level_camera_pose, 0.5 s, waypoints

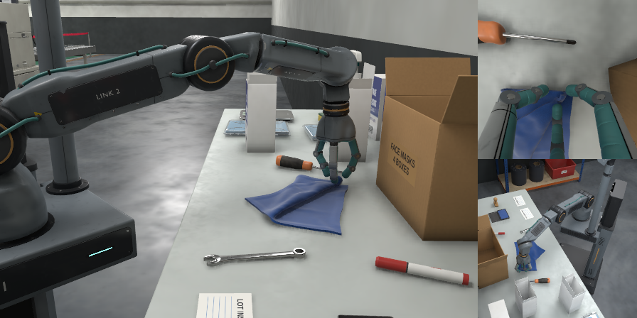R 236 349 982, 8 100 3, 66 -3 -75, 32, tips 0 -24 147, 21 12 147, -21 12 147. Camera 380, 0 30 95, 100 0 0
R559587496508600503566497425032t500500500i500500500m500500500

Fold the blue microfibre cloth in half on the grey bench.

R555570493512599505562496422046t500493500i506504500m494503500
